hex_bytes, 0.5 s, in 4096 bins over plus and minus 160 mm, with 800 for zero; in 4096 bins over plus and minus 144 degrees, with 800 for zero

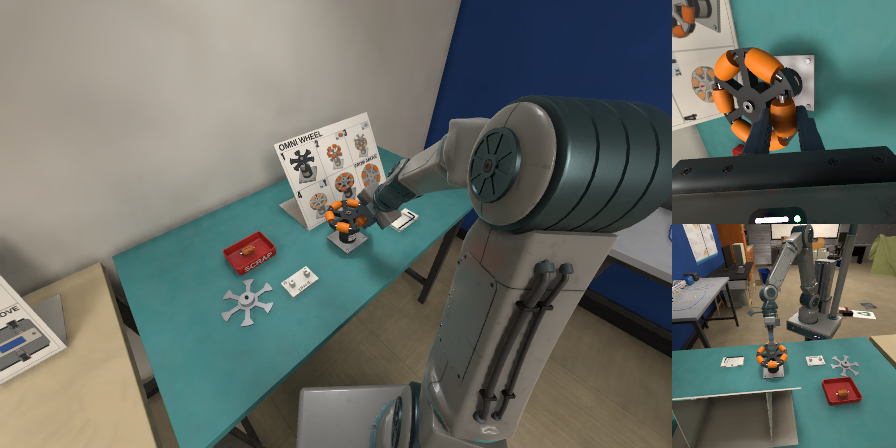R 79 494 547, -33 86 38, 59 50 -63, 26. Base. Head -2 43. Camera 621, 0 68 73, 100 0 0

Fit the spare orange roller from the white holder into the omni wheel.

80984487B800800800FF5800800800800800
